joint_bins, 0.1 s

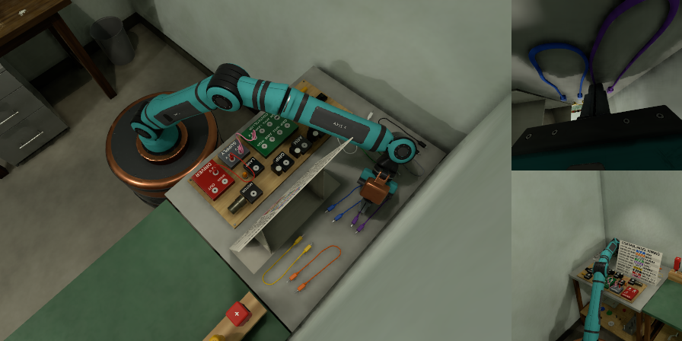R joints -36 45 58 -46 91 108, 932 438 5, 29 -68 -67, 92 40 0, 1. Camera 1059 23 1019, -39 18 -90, 55 84 -7

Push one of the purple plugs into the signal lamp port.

127 129 126 128 129 128 0
